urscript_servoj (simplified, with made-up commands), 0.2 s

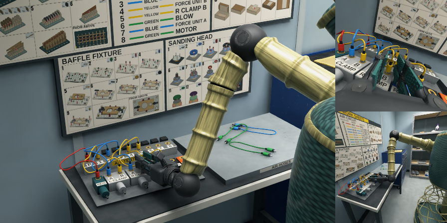R joints 112 -3 32 110 15 90 151, 805 70 82, 100 1 -6, 1 -100 0, 25. Torso joints 534. Base. Camera -415 922 931, 72 -57 -41, -63 -78 -2
servoj([1.9572, -0.0547, 0.5668, 1.9228, 0.2639, 1.5622, 2.6327])
rq_move(199)
set_torso([0.534])
set_base([0.000, 0.000, 0.0000])

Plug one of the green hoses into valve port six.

servoj([1.9642, -0.0603, 0.5654, 1.9386, 0.2713, 1.5735, 2.6409])
set_base([0.000, 0.000, 0.0002])
